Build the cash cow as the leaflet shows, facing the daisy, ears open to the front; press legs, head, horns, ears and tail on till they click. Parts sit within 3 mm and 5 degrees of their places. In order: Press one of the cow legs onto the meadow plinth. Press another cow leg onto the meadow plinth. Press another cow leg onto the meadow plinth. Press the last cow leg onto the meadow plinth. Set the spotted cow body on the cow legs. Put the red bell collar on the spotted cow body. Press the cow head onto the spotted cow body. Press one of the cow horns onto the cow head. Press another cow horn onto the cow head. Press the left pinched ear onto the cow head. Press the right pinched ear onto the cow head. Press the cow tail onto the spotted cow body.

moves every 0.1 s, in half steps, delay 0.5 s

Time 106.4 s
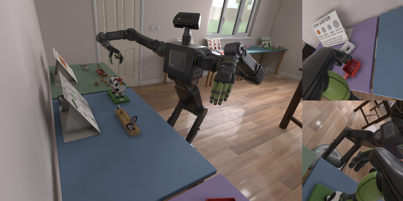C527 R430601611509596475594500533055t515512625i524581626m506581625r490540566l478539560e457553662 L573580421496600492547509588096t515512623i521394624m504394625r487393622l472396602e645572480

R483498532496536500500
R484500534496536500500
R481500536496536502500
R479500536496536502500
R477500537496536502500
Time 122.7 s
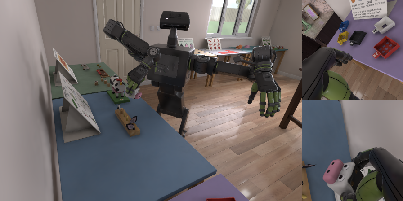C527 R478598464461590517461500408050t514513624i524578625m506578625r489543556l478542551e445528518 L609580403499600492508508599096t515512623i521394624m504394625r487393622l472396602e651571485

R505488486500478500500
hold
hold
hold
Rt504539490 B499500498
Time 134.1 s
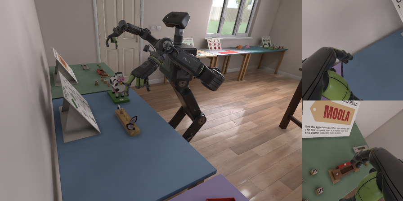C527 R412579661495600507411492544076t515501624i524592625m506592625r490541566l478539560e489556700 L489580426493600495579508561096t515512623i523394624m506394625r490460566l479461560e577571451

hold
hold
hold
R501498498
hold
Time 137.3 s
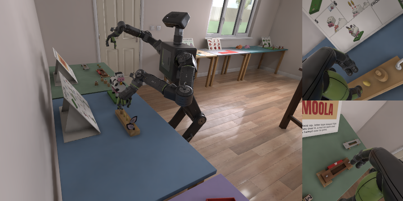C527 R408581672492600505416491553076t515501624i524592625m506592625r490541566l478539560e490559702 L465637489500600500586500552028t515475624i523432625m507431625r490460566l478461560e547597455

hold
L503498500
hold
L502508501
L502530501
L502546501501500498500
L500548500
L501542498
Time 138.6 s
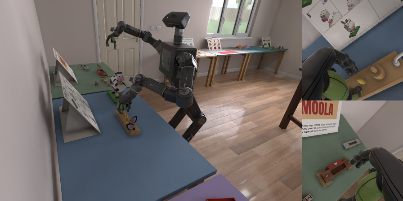C527 R408581672493600505416491553076t515501624i524592625m506592625r490541566l478539560e490559702 L464647489501600500586499552028t515475624i523432625m507431625r490460566l478461559e548601456

Lt500496500i500504500m500505500
hold
Lt500496500
Lt500496500i500504500m500505500
Li500504500
Lt500497500i500504500m500505500
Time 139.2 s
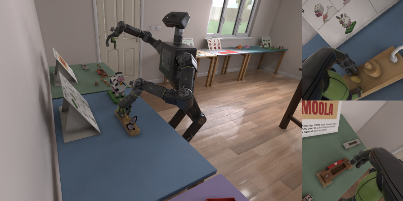C527 R408581672492600505416491553076t515501624i524592625m506592625r490541566l478539560e490559702 L464651489501600500586499552028t515475624i523432625m507431625r490460566l478461559e548602456

Lt500496500i500504500m500505500
Lt500496500i500504500m500505500
Lt500496500i500504500m500505500
Lt500496500i500504500m500505500
Lt500497499i500501499m499501499r500500499
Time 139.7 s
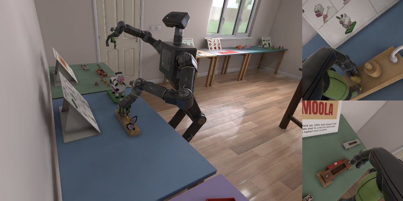C527 R408581672493600505416491553076t515501624i524592625m506592625r490541566l478539560e490559702 L464651489501600500586499552015t515469624i523439625m507439625r490460566l478461559e548602456

Lt501491497i499503498m499504497r500500498l501500499
Lt501485494i499506497m499506496r500500497l501499497
Lt501484494i498507497m500507496r500500497
Li498508497r500500497l501500497
L501496498t501487495r500500497l501500498
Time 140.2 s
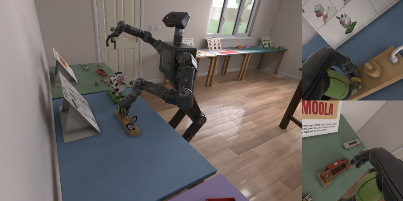C527 R408581672493600505416491553076t515501624i524592625m506592625r490541566l478539560e490559702 L464651488501600500586499552006t515465625i524444626m507445626r490460566l478461559e548602456

L501490498m499507497r500500497l500500498
L501484498r500500497l500500498
L503480500
L501462506i499509497r500499497l500499498
L497428518499500502500
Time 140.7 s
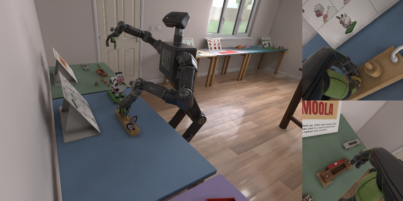C527 R408581672492600505416491553076t515501624i524592625m506592625r490541566l478539560e490559702 L465651488501600500586499552003t516462623i523443625m507446624r490460562l479460556e548602456

L492404527e460474499
L491396531500500503500i497511496m500502499r500499499l500499499
L493396532500500503500t501488496m500499501l500499499
L496398532499500502500
L494398531499500502500i497512495r499499499e441466510
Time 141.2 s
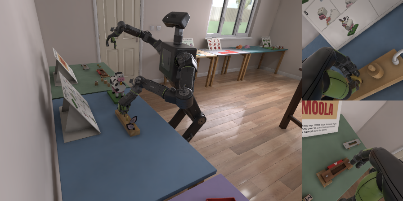C527 R408581672492600505416491553076t515501624i524592625m506592625r490541566l478539560e490559702 L464641490500600500586500552001t516461623i524443625m506449623r490459558l478460552e546600456

L493400532499500502500e443440509
R503496500 L491404538499500502500t501491497i498512496m501498501r500499499e445416508
L489410550t500494498i498511496m501496502r500499499e441410518
Re501494498 L484424566500500503500e437408529
L478448581e436416544
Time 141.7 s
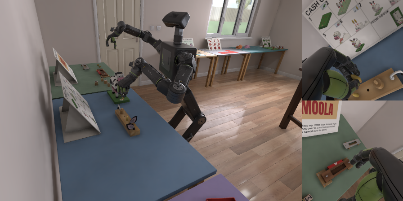C527 R408581672493600505416491553076t515501624i524592625m506592625r490541566l478539560e490559702 L462615498498600499586502552000t515460623i524442625m505451623r490458557l478458551e531591458

L472468592500500503500t501493498e436418554
L471492594500500503500t501492497m500498501e442428559
L472496595t501490496i496512495e447424568
L474500596500500503500t502488496i496513495m500499501e450430578
L474500599499500504500e451440586
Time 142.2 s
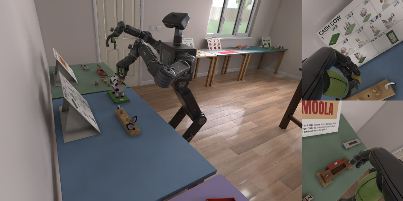C527 R408580673492600505416491553076t515501624i524592625m506592625r490541566l478539560e491558702 L457592513496600498585505552000t515461623i525443625m506450623r490457556l478458551e515567465

L474500599t502489496i498512496e455452591
L477510586e460476581
L486536555500500503500i497514494
L494542524t502492497m501498501
L501524506t502494498i497512495m501497502
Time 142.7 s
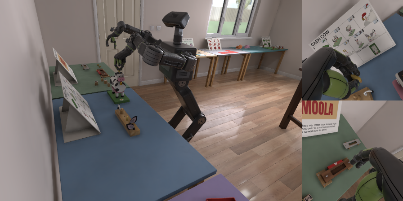C527 R408581673493600505416491553076t515501624i524592625m506592625r490541566l478539560e491558702 L449590540494600497585507552000t515460623i524442626m505450623r490457556l478458551e500548485

Li497509497
hold
Li497511496
hold
hold
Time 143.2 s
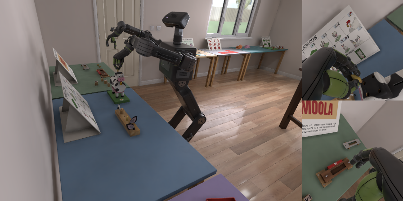C527 R408581673493600505416491553076t515501624i524592625m506592625r490541566l478539560e491558702 L444597556492600497585508552000t515460623i524443625m506450623r490457556l478458551e493547497

L502500497502500497500i497512495
L505502494505500496500
L506502495504500498500
L504504498i497511496
L503506500
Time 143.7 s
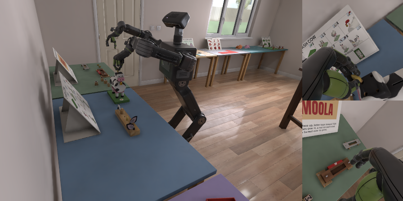C527 R408581673492600505416491553076t515501624i524592625m506592625r490541566l478539560e491558702 L444598556492600497585508552000t515461623i525442626m506450624r490457556l478458551e493547497

L503506500
L503502500
L503500500
hold
hold
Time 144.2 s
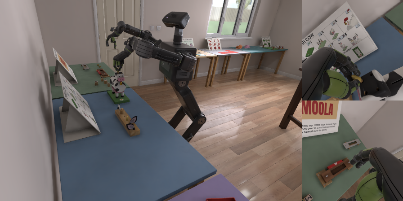C527 R408581672493600505416491553076t515501624i524592625m506592625r490541566l478539560e491558702 L444599556494600500585505552000t515461623i525443626m506450624r490457556l478458551e493549496

L501502498
L501506498503500500500
L501508498
L503508500
L503508500
L503508500
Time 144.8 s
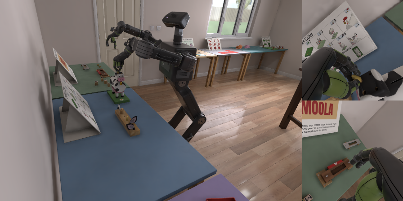C527 R408581673493600505416491553076t515501624i524592625m506592625r490541566l478539560e491558702 L444600556494600499585505552000t515461623i525443626m506450624r490457556l478458551e493549496

Lt502491496i496513494
L503506500t502489496i496514494m500497501
Lt502488496i497512495
hold
Lt502491497i498509496m501498501
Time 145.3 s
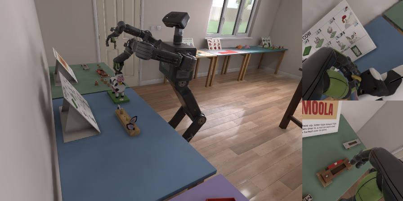C527 R408581673492600505416491553076t515501624i524592625m506592625r490541566l478539560e491558702 L444602556494600500585505552000t515461623i525443626m506450624r490457556l478458551e493551496

Lt501497499i499503499m500500501
L504504498t500502500i499499500m500499500
Lt500504500i499497500m500497500
L503502500t500505500i500495500m500494500
Lt500513501i500490500m500483502r500502504l501502502
Lt500510501i500490500m500479503r500501504l501503503
